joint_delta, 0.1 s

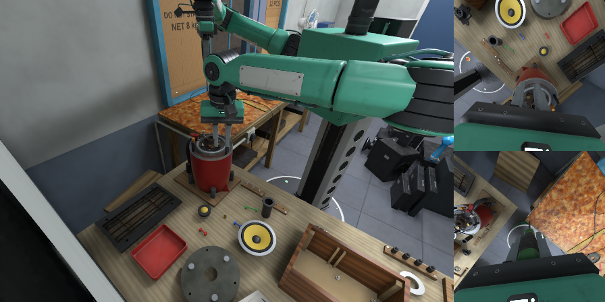R joints 115 57 -88 110 111 -106 -109, 499 -296 401, 0 0 -100, -26 -97 1, 29. L joints 104 25 -100 91 -77 86 -51, 611 77 257, 0 0 -100, 90 -43 0, 20. Torso joints 605. Base. Camera 837 516 602, -39 -69 -61, -88 46 4

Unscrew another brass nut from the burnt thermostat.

R501500501499501499500471 L498443511486504501424496 T499 B500500500
